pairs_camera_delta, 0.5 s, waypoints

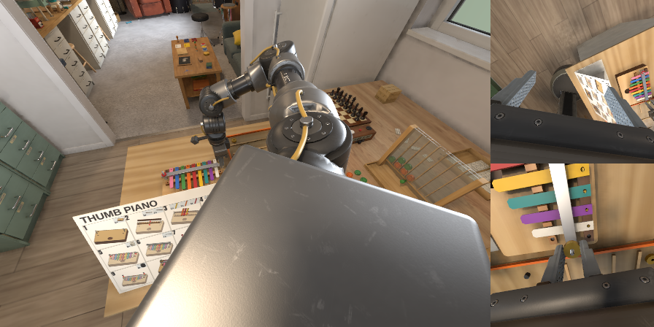R -108 -13 813, 0 62 79, -32 -75 59, 25. L -568 90 210, 0 62 79, 41 -72 56, 110. Head -66 52. Camera 1500, 0 -62 -79

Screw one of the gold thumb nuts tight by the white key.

R: position x=+0 y=+1 z=+1 rotation rx=+0.0 ry=+13.0 rz=+16.5 grip=-4 | L: position x=+0 y=+0 z=+0 | head pan=+0.1 tilt=+0.0
